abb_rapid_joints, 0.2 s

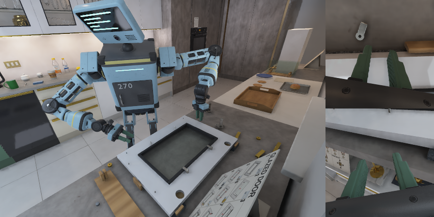R joints 59 51 -89 120 -161 7 -156, 343 -34 37, 28 88 -37, 95 -30 0, 40. L joints 57 104 -76 137 -112 57 -26, 225 437 59, 1 0 -100, 92 38 1, 26. Torso joints 461. Base. Camera 1066 128 610, -88 6 -47, 10 99 -5
T_ROB_R: MoveAbsJ [59.1,51.3,-89.0,119.7,-161.0,6.5,-156.0], vmax, fine, tool0;
T_ROB_R: g_MoveTo 40.3;
T_ROB_L: MoveAbsJ [57.3,104.2,-76.2,137.4,-112.2,56.5,-25.9], vmax, fine, tool0;
T_ROB_L: g_MoveTo 26.0;
Set_torso [460.7];
Set_base [0.0,0.0,0.0];

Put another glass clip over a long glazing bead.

T_ROB_R: MoveAbsJ [59.2,51.3,-89.0,119.7,-161.0,6.6,-155.9], vmax, fine, tool0;
T_ROB_L: MoveAbsJ [54.5,105.6,-79.5,139.7,-118.1,52.7,-28.7], vmax, fine, tool0;
